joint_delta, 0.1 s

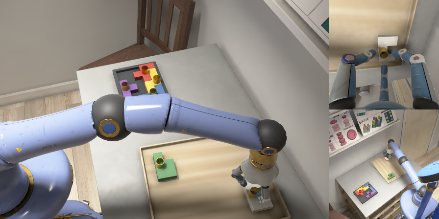R joints 3 67 -29 39 28 70 11, 725 -137 79, 14 -3 -99, 84 -52 13, 42, tips 0 -29 147, 25 14 147, -25 15 147. Torso joints 543. Base. Camera 393 -410 864, 15 59 -79, 97 -24 1

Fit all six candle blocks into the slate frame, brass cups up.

R505516504499502482496500t500500501i499500499m500500500
